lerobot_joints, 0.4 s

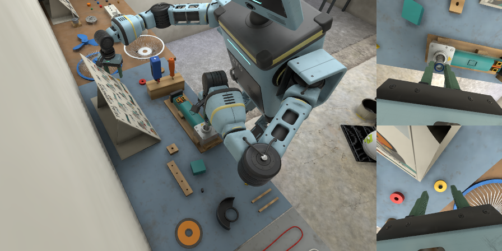R joints 100 43 -80 59 81 -85 -47, 616 -408 54, 0 0 -100, 88 -47 0, 56. L joints 108 36 -83 136 -92 96 -74, 322 117 147, 0 0 -100, 12 -99 0, 26. Torso joints 424. Base. Camera 633 588 861, -25 -54 -81, -92 39 3
{"right_j1.pos": 100.2, "right_j2.pos": 43.4, "right_j3.pos": -80.2, "right_j4.pos": 59.0, "right_j5.pos": 81.0, "right_j6.pos": -84.5, "right_j7.pos": -46.9, "right_grip.pos": 51, "left_j1.pos": 107.5, "left_j2.pos": 36.0, "left_j3.pos": -83.4, "left_j4.pos": 135.9, "left_j5.pos": -92.3, "left_j6.pos": 95.8, "left_j7.pos": -73.9, "left_grip.pos": 24, "t1.pos": 424.3, "forward.pos": 0.0, "left.pos": 0.0, "turn_left.pos": 0.0}

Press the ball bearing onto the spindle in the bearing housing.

{"right_j1.pos": 98.9, "right_j2.pos": 42.6, "right_j3.pos": -80.1, "right_j4.pos": 57.1, "right_j5.pos": 80.7, "right_j6.pos": -83.0, "right_j7.pos": -48.1, "right_grip.pos": 51, "left_j1.pos": 107.3, "left_j2.pos": 35.6, "left_j3.pos": -83.6, "left_j4.pos": 135.7, "left_j5.pos": -92.7, "left_j6.pos": 95.7, "left_j7.pos": -73.7, "left_grip.pos": 15, "t1.pos": 424.3, "forward.pos": 0.0, "left.pos": 0.0, "turn_left.pos": 0.0}
